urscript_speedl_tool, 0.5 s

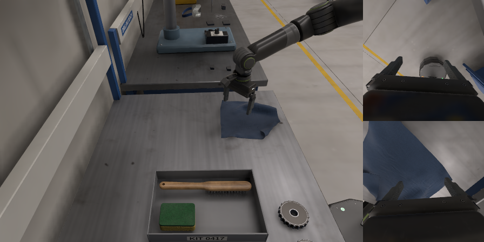R 198 611 814, -3 100 3, -65 -4 75, 110. L 595 553 -88, 0 100 0, -69 0 72, 110. Camera 1547, -3 65 76, 100 5 0

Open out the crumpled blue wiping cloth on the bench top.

speedl(in_tool([0.032, -0.118, -0.041, 0.13, 0.01, -0.20]), a=5) # right
rq_move(172) # right
speedl(in_tool([-0.001, -0.002, 0.000, 0.00, 0.00, 0.00]), a=5) # left
rq_move(0) # left
